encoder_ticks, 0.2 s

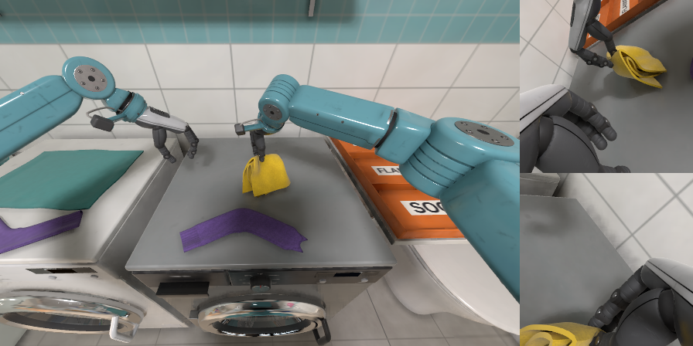R joints 108 11 -85 74 65 -71 49, 656 5 90, 0 0 -100, 96 29 0, 3, tips 9 30 124, 21 45 124, 5 51 127. L joints 102 48 -70 86 100 -74 -21, 600 214 125, 0 0 -100, -53 85 0, 31, tips 15 -23 124, 21 -70 125, 4 -70 126. Torso joints 183. Base. Head 0 40. Camera 209 0 395, 76 0 -65, 0 -100 0
3276,2176,1083,2886,2785,1236,2604,3,9,30,124,21,45,124,5,51,127,3211,2593,1257,3022,3186,1204,1814,31,15,-23,124,21,-70,125,4,-70,126,183,0,0,2048,2048,2505

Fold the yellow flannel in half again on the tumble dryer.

3263,2139,1079,2834,2774,1254,2594,0,18,68,108,18,25,112,5,36,118,3211,2593,1257,3022,3186,1204,1814,32,15,-23,125,21,-70,125,4,-71,126,183,0,0,2048,2049,2505
